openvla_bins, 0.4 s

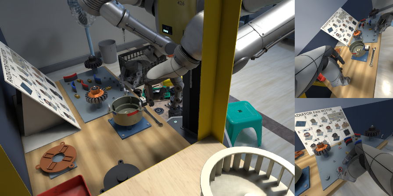R -82 -54 1019, -19 97 -16, -93 -13 33, 18, tips 15 27 135, 17 74 135, 6 48 80, -11 44 71. L 43 13 663, 8 82 56, 98 4 -21, 31, tips 13 -18 134, 16 -83 135, 7 -47 80, -11 -44 71. Base. Camera 553, -8 -82 -56

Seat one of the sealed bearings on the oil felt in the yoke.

126 135 127 128 126 127 44 128 128 128 128 128 128 128 128 128 128 128 128 128 128 128 128 128 128 75 128 128 128 128 128 128 128 128 128 128 128 128 128 128 128
